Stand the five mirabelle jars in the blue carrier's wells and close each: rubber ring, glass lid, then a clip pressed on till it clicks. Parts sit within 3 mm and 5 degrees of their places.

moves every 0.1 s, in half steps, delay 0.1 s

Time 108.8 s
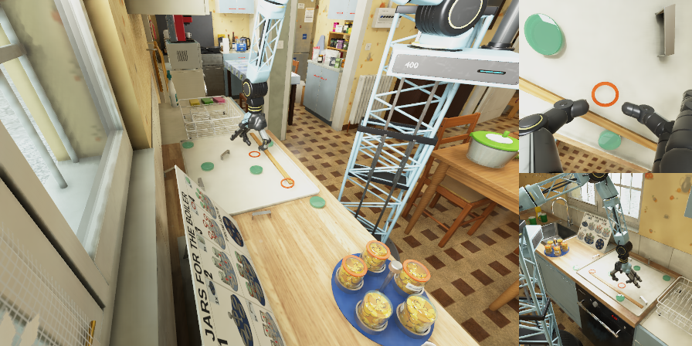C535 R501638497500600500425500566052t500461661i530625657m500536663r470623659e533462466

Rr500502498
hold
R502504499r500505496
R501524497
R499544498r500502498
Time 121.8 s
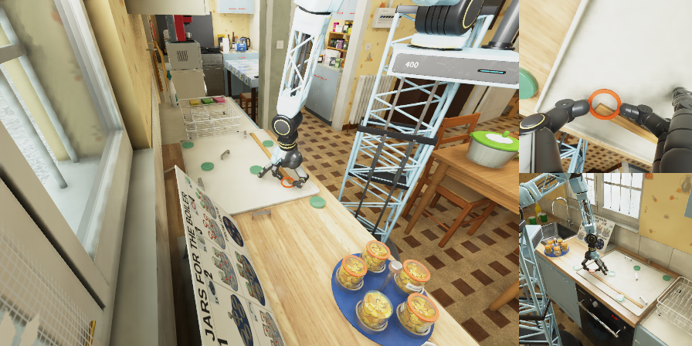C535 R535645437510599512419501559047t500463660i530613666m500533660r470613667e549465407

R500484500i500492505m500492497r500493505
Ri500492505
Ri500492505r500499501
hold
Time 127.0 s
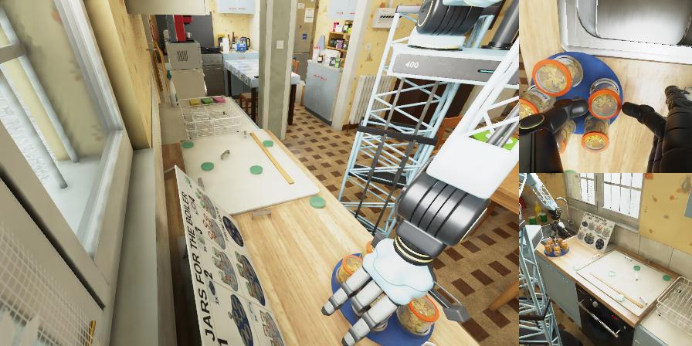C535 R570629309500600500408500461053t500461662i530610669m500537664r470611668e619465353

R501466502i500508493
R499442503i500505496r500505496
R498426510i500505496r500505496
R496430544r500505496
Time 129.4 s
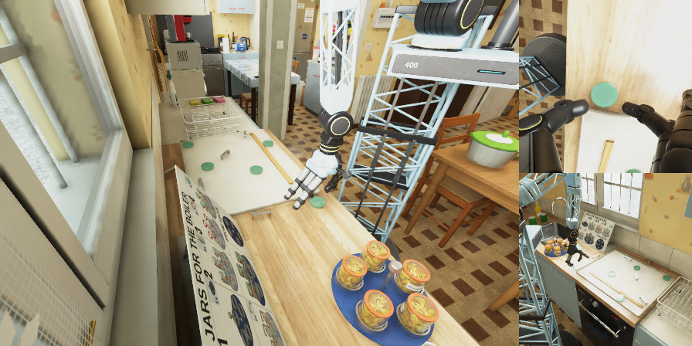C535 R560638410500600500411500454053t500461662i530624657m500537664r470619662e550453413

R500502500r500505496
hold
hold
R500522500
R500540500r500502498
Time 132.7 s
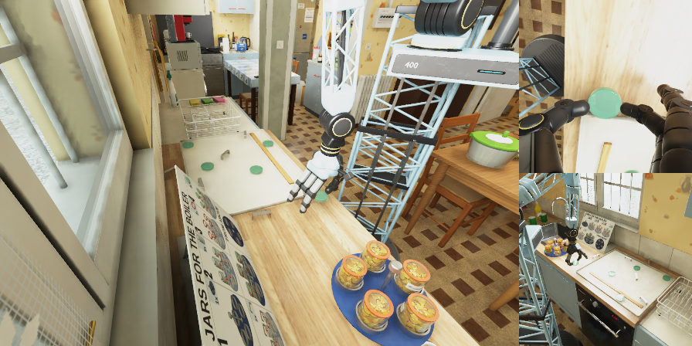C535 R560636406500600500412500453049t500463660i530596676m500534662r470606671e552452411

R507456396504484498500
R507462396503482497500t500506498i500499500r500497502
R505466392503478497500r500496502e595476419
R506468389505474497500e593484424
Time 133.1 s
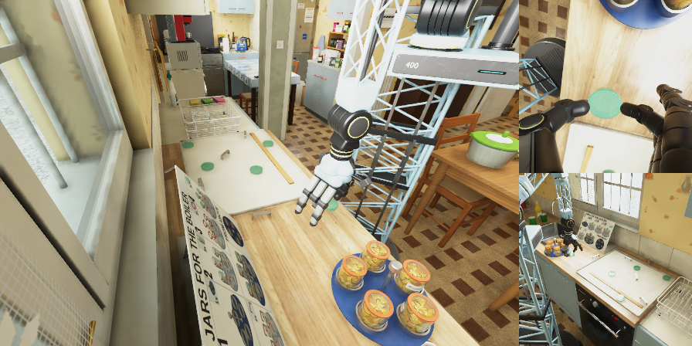C535 R562627384502600501418502443048t500463660i530594676m500534662r470601674e571443393

R506468383505472497500r500499500e592492431
R507470380505472497500r500499500
R507472380504474498500
R507476380504478498500r500497501
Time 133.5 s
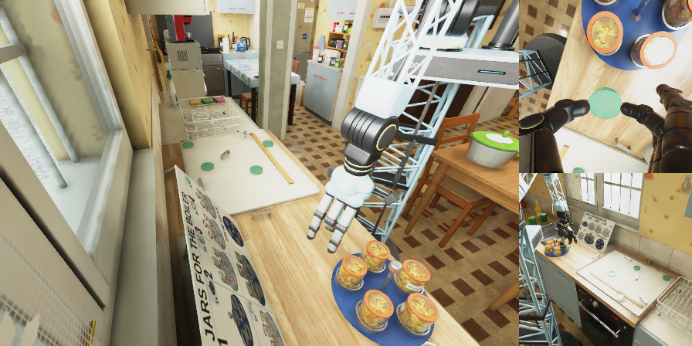C535 R563620358503600506431507428048t500463660i530594676m500534662r470597675e590441378

R506484387502484499500
R506494398501490502500
R505506425501496502500
R503516454
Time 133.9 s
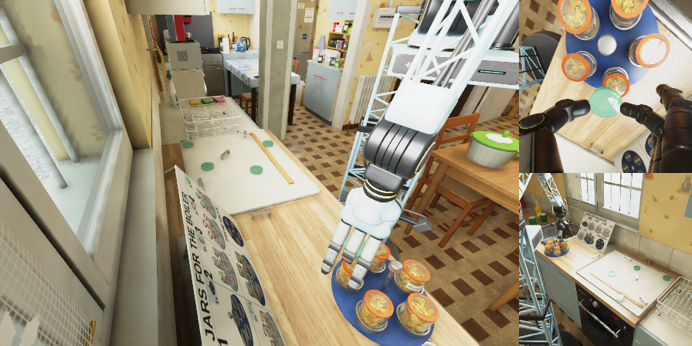C535 R564618336503600508439508421047t500464660i530594676m500534662r470595676e601445368

R499518478
R499510494
hold
R503502501
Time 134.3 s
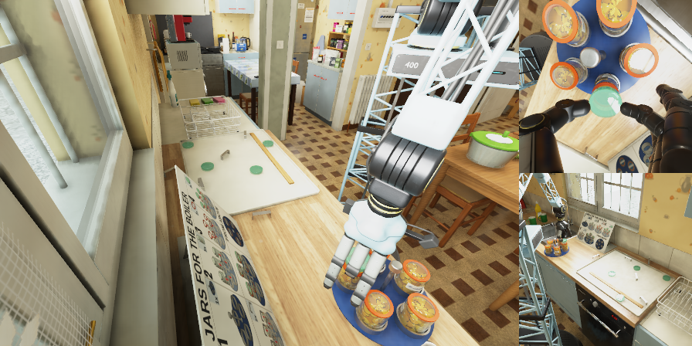C535 R564620331503600508439508421047t500464660i530594676m500534662r470595676e603450365

hold
hold
R498500501498500501500
R500508504495500503500
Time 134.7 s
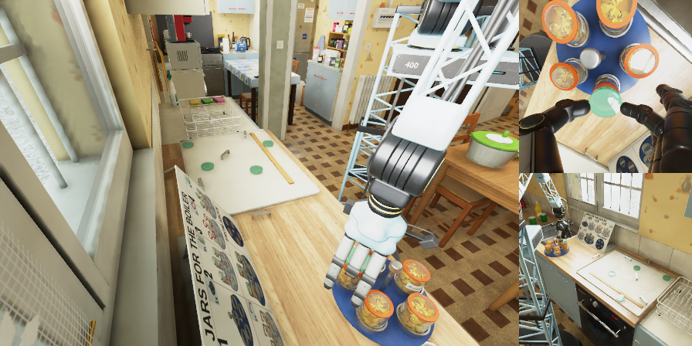C535 R564621331503600508439508421047t500464660i530594676m500534662r470595676e603450365

R503518505494500505500
R502522504
R501520502498500501500
R498516501
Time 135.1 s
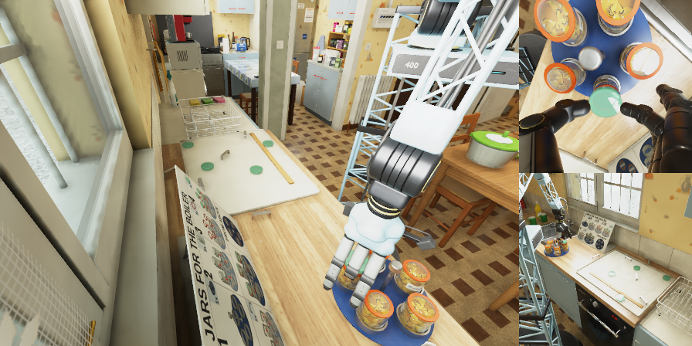C535 R564624332500600505439504421047t500464660i530594676m500534662r470595676e602451365

R498512501t500503498m500495499
R500502500t500501500m500498500
R500496500t500500501m500500501
R500496500t500499501m500501501
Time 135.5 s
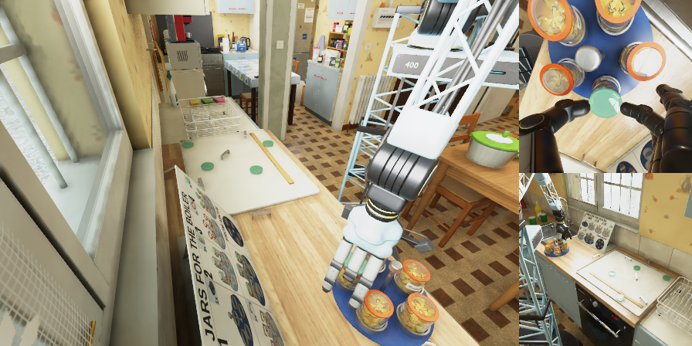C535 R564626332500600505439504421047t500464660i530594676m500534662r470595676e601453365

Rt500499502m500502502
Rt500498502i500514493m500503503r500514493
Ri500517491m500503502r500520489
R500496500t500498501i500517490r500523486
R500484500i500516489r500515489
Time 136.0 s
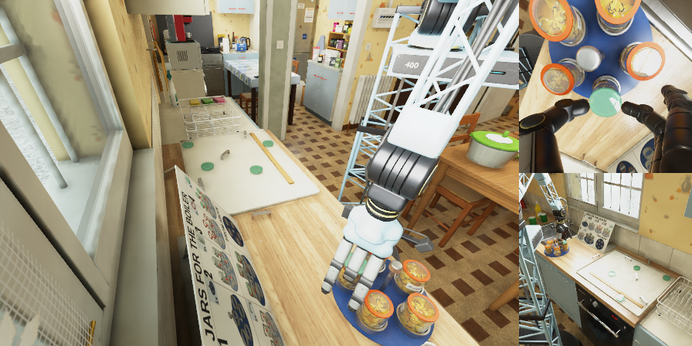C535 R564626332500600505439504421051t500462662i530605671m500536665r470606671e601452365

R498470505i500514490r500510492
R488464526i500510492m500501500r500505496
R474468554t500500499i500505495m500500499
R457480584500504500500r500504496
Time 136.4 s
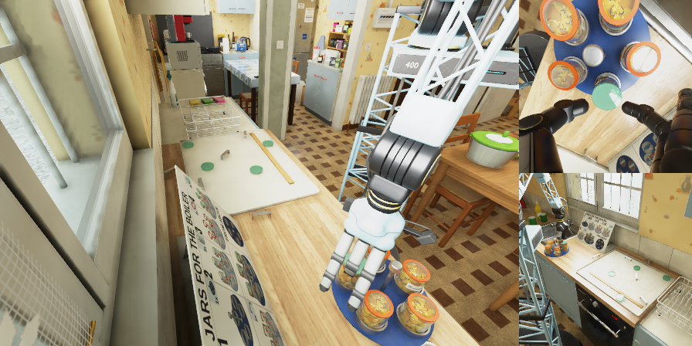C535 R563621334500600504439504421053t500461663i530622659m500537665r470621661e601448367

R447492606500508500500
R444500614499510498500i500501499
R445504615499512498500
R444508614500514500500i500501500
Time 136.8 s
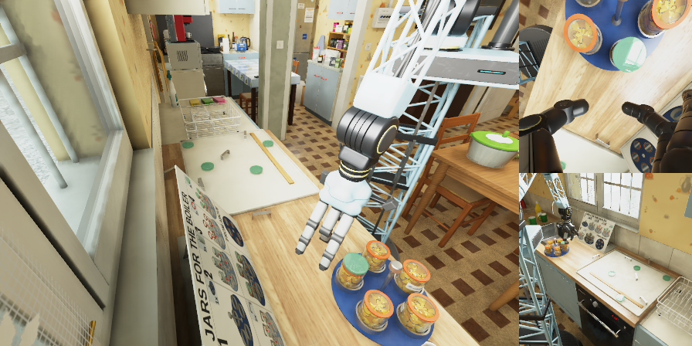C535 R553618354500600504435503424053t500461662i530624657m500537664r470624657e589441378

R444510614500514500500
R444510614498514501500
R442510614498514501500
R443512616500516500500
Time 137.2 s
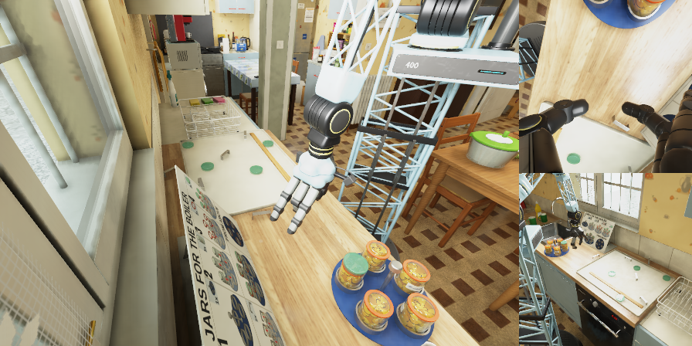C535 R541620379500600503428502431053t500461662i530625656m500537664r470624657e573440393

R444514614500516500500
R446516613498516501500
R444516614498516501500
R444516614498516501500
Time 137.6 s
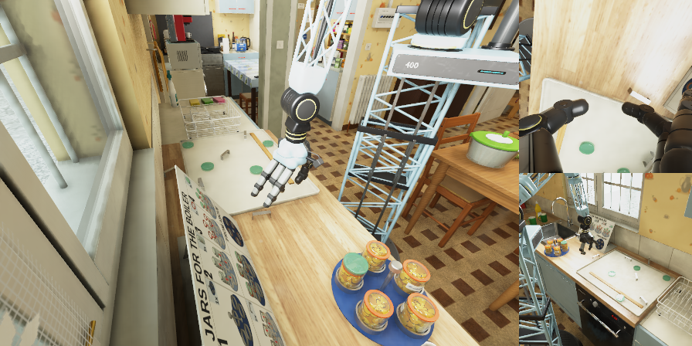C535 R530623404500600502420501440053t500461662i530625657m500537664r470624657e558441411

R443516612498516501500
R446518613498514501500
R444520614498512501500
R443522612500510500500
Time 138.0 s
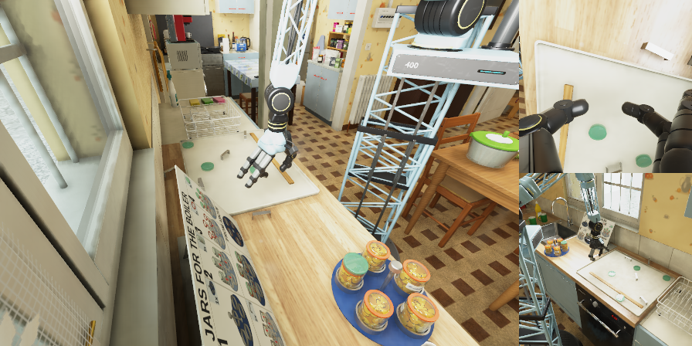C535 R518627428500600501414501449053t500461662i530625657m500537664r470624657e546445432

R444524609500510500500
R451526599
R460526585499504503500
R474528558
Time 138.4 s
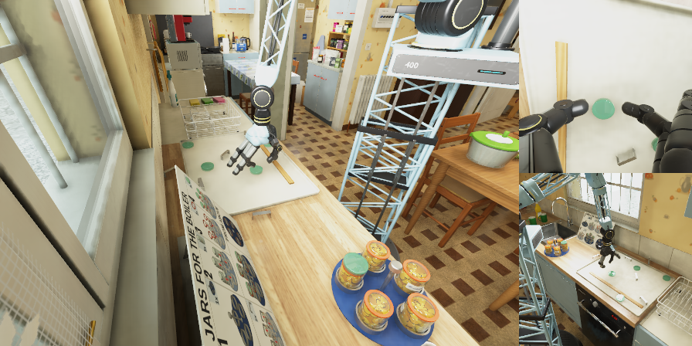C535 R507632452501600500411501455053t500461662i530625657m500537664r470624657e538451452

R484526532
R492518512
R497508503
hold
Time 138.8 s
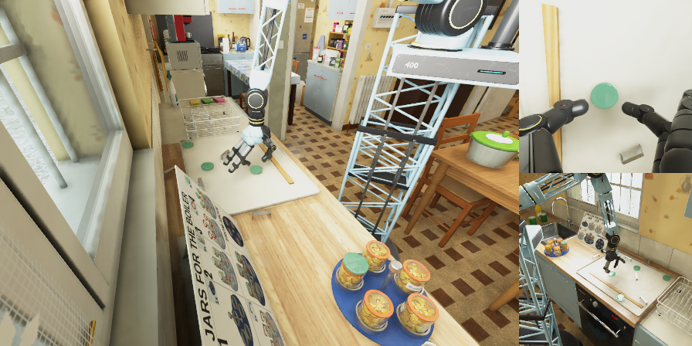C535 R502637461500600500410500456053t500461662i530625657m500537664r470624657e535456460

R502500499
hold
hold
R502518499
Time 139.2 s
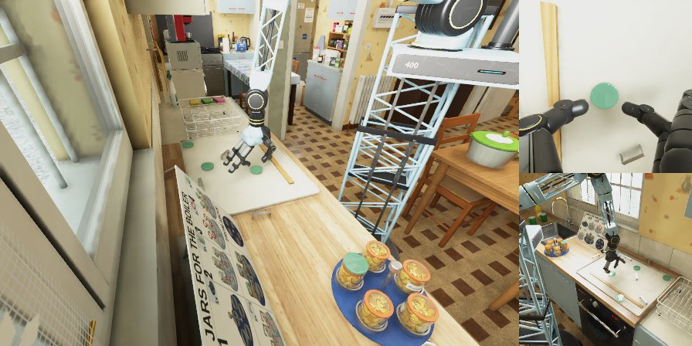C535 R502638461500600500410499456053t500461662i530625657m500537664r470624657e535457460

R503536501
R503540501
R498530501500500500500
R500518500
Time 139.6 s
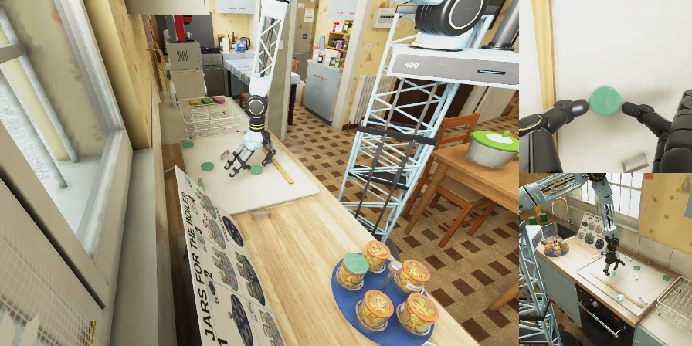C535 R503644461500600500410500456053t500461662i530625657m500537664r470624657e533462460

R502508499
R500502500
hold
Rt500501500m500499500
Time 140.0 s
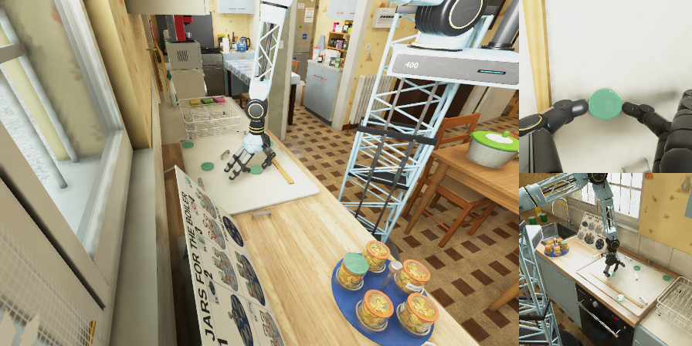C535 R503646461500600500410500456054t500461662i530625657m500537664r470624657e532464460

Rt500503499i500498501m500495499r500498502
Rt500504499i500495504m500494498r500494505
Ri500494505r500493506
R500498500i500492506r500492506
Ri500492506r500492506
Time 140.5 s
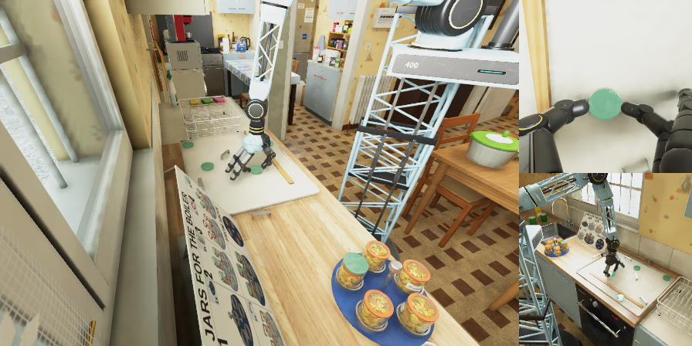C535 R503646461500600500410500456050t500462661i530620661m500535663r470619662e532464460

R500496500t500503499i500492506r500492506
R502496499i500493505r500493505
R502496499t500502499m500497499
R500492500t500502499m500497499
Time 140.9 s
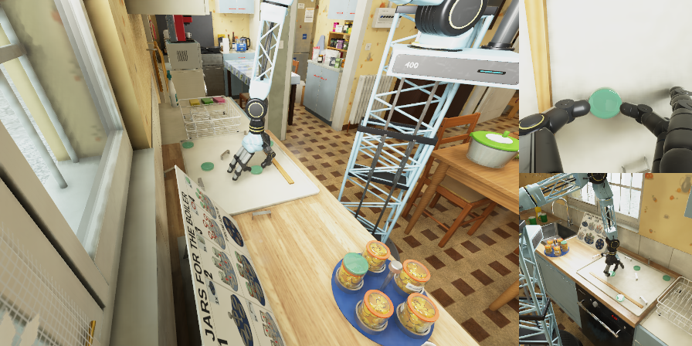C535 R503645461500600500410500456047t500463660i530610668m500533663r470610668e533463460

R500486500t500503499i500497502r500497502
R500476500t500504499i500495503m500495498r500495503
R502470499t500504498i500494503m500494497r500494503
R500478500i500494503r500494503
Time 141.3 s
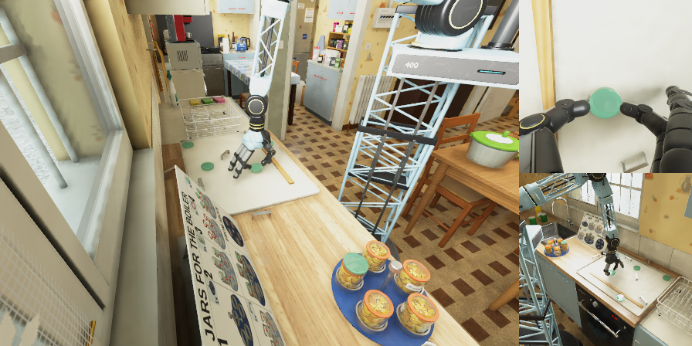C535 R503642461500600500410500456047t500463660i530606671m500534663r470606671e534461460

Ri500493503r500493503
Ri500493503r500493503
Rt500505498i500494503r500494503
R503496497
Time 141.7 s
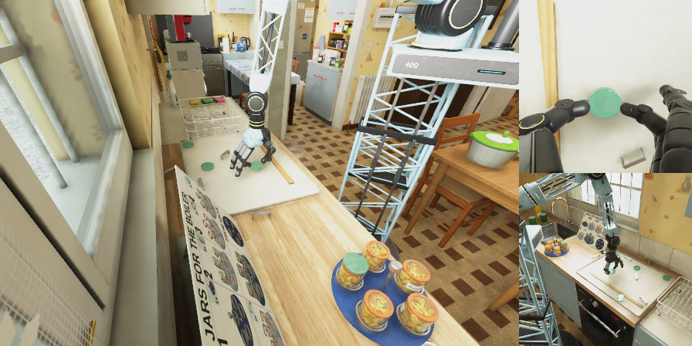C535 R503640461500600500410500456047t500463660i530598674m500534662r470597675e534458460

R510482482
R516466464e517466459
R532458430e526458431
R545456402502502499500e533456414
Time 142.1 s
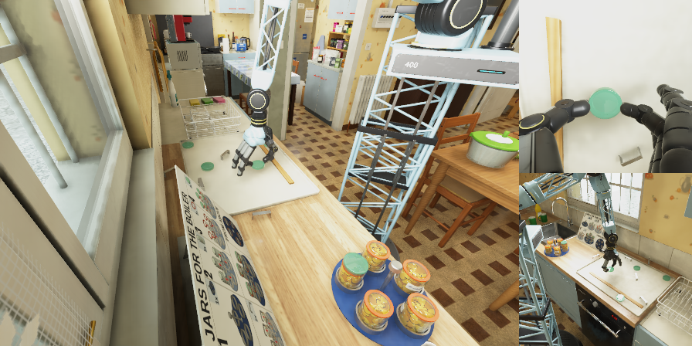C535 R505635455500600500410499456047t500463660i530595676m500534662r470595676e536455456

R554462387e538462406
R553466385500502500500e543464401
R553468385500504500500
R553470385
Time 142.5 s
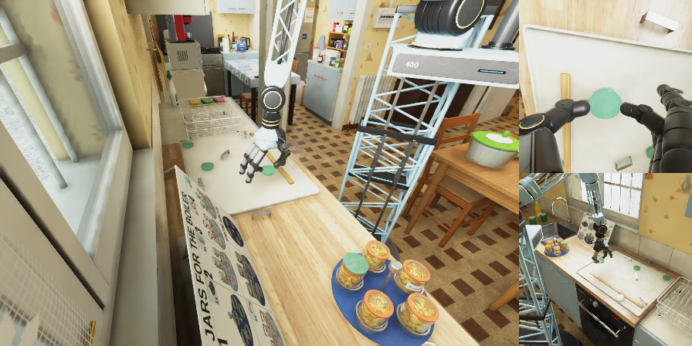C535 R516627431499600500410499457047t500463660i530595676m500534662r470595676e544446437

R555472385499502498500
R556474386499504498500
R553474385500504500500
R552476384500504500500
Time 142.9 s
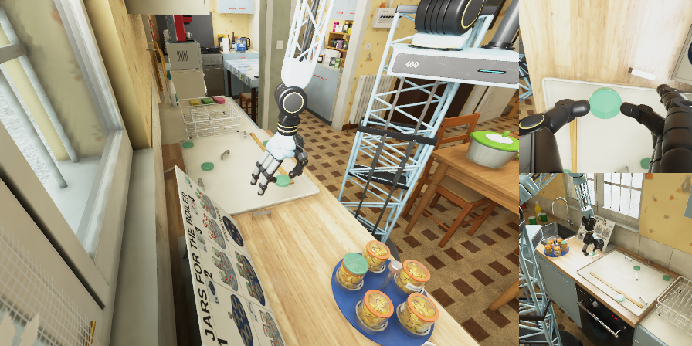C535 R527621406500600500408500460047t500463660i530595676m500534662r470595676e555440416

R554478383500504500500
R553478385500504500500
R553478385500504500500
R554480383499504498500
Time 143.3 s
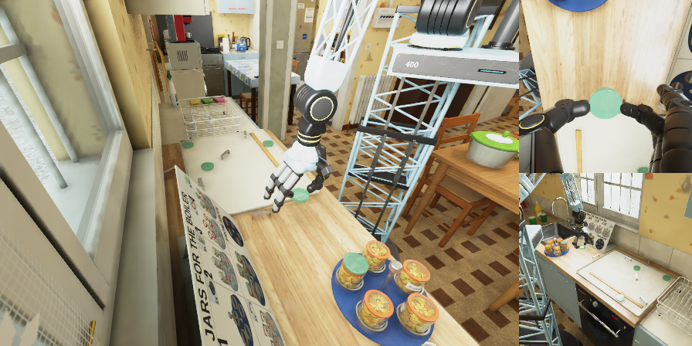C535 R538616381500600500407500463047t500463660i530595676m500534662r470595676e571437397

R552482384500504500500
R552484384500504500500
R554484383500504500500
R554486383
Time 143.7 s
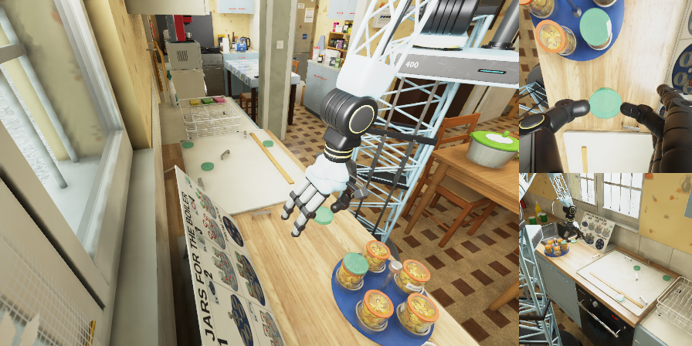C535 R549612356500600500406500466047t500463660i530595676m500534662r470595676e589437381

R554490383500502500500
R552494384500504500500
R554500383
R552506384498502501500
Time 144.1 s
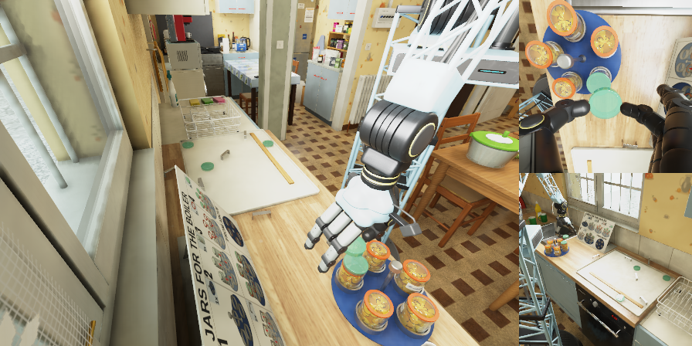C535 R561610330501600500405501468047t500463660i530595676m500534662r470595676e606441368

R545520398
R536534420
R520540453
R509538481
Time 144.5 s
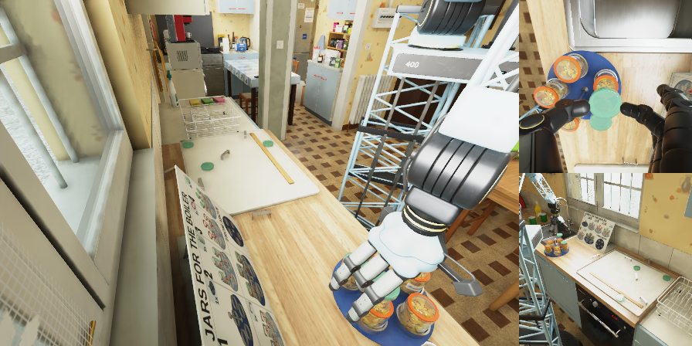C535 R570616310501600501405501469047t500463660i530595676m500534662r470595676e618451359

R501524497498500501500
R498510501
hold
hold
hold
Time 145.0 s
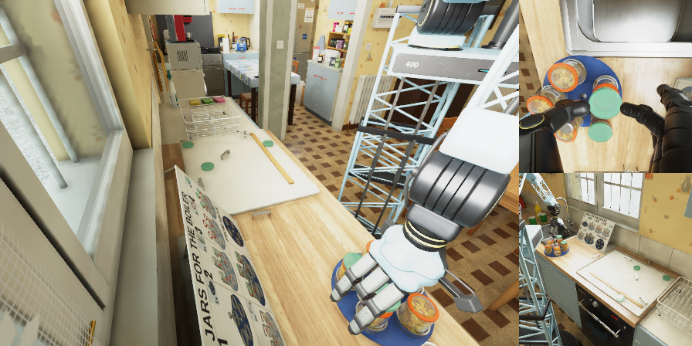C535 R570620309500600500405500469047t500463660i530595676m500534662r470595676e618456357

hold
R500500500
R500506500
R499518503
R497526503
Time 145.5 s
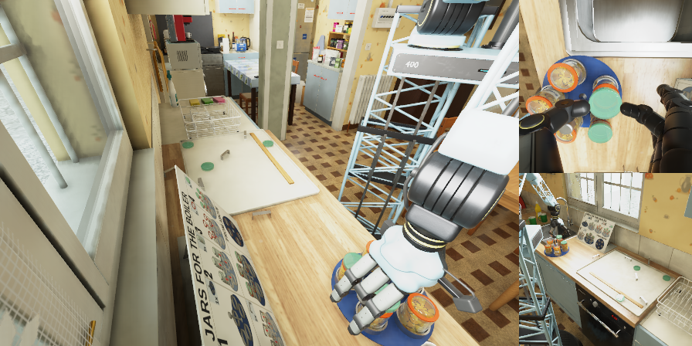C535 R570621309500600500405500469047t500463660i530595676m500534662r470595676e617456357

R497526503
R498520501
R500514500
Rt500502499m500496499
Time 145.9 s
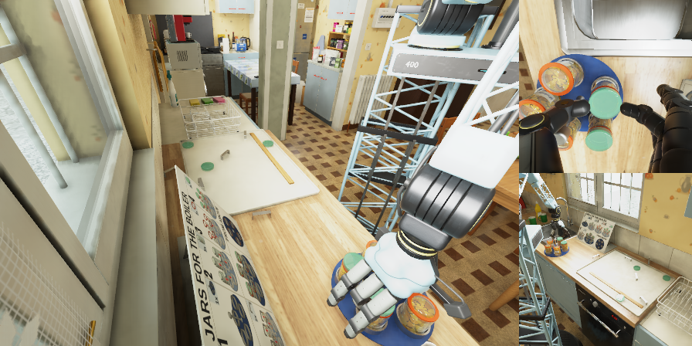C535 R570626309500600500405500469047t500463660i530595676m500534662r470595676e616460356

R500498500t500501500m500500501
R500496500t500499501
R500496500m500501502
Rt500499502m500502503
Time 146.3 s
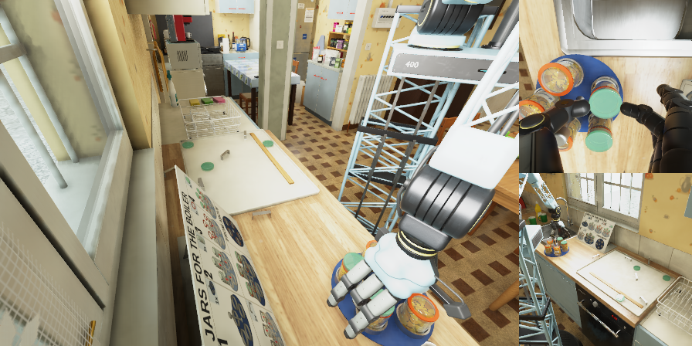C535 R570626309500600500405500469048t500463660i530595676m500534663r470595676e616460356

Rt500498503i500513493r500513493
Rt500498502i500520489m500502501r500520489
R500492500i500520488r500520488e511496499
R500476500i500516489r500517488e514484502
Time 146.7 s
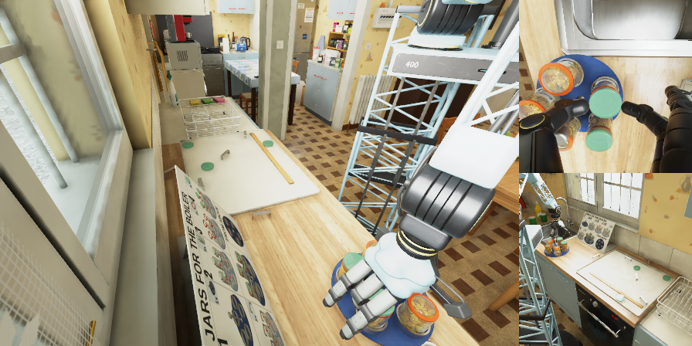C535 R570626309500600500405500469052t500461663i530610668m500537665r470610668e616460356

R498456505t500499500i500511491m500501500r500511491e509466509
R494436511
R477434531502494499500t500500499i500504496m500500499r500504497
R452440559502486499500
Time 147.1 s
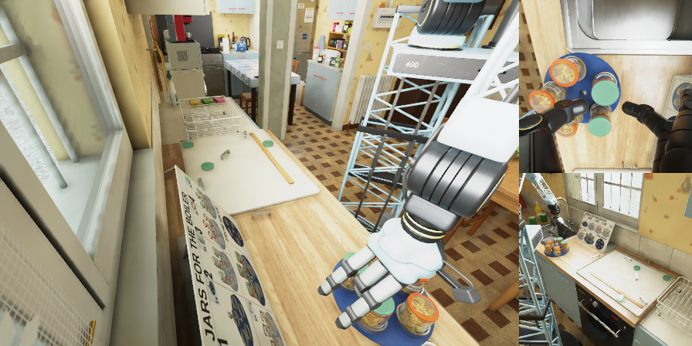C535 R569615311500600499405500468054t500460663i530623659m500537665r470623658e618453358

R431458584500482500500t500501499r500501499
R423474597499478498500
R422488599502474499500t500500499
R423496597502472499500
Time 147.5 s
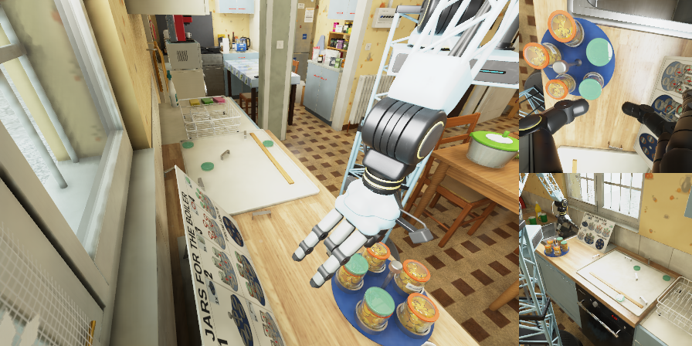C535 R554607329500600499411500455053t500461662i530624657m500537664r470624657e607442368

R424502594502472499500
R423506597502470499500
R422506598500466500500
R422508598500464500500
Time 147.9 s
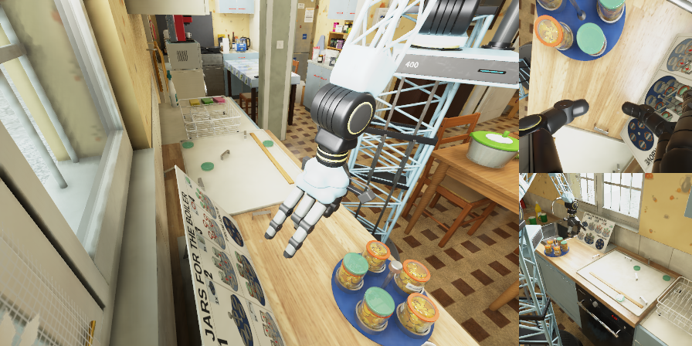C535 R538608350500600500424500435053t500461661i530624657m500537664r470624657e589438380

R423510597500464500500
R423512597500464500500
R423514597500462500500
R423516597500462500500e429514575
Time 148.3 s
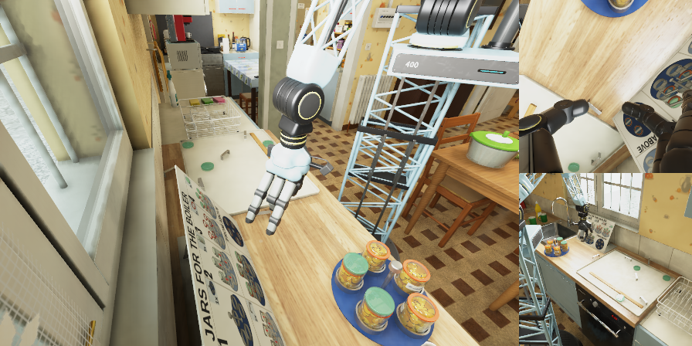C535 R522610371500600500445500417053t500461661i530624657m500537664r470624657e572438396

R423516597500462500500e433518575
R424518594500462500500
R423518597500462500500
R423518597500462500500
